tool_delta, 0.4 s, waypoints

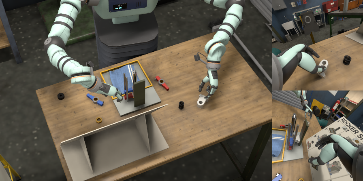R -115 1384 1034, 8 97 24, 95 0 -32, 43, tips 13 11 105, 18 67 105, 3 67 105. L 281 1482 1121, -45 86 -22, -45 -1 89, 20, tips 13 -17 104, 13 -62 105, 5 -37 62. Base. Camera 1549, -1 79 61, 100 1 0

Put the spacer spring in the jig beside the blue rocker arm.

R499498500500500500499t500499500m500500500 L503501500500500500501t500500500i500499500m500500500 B528399565
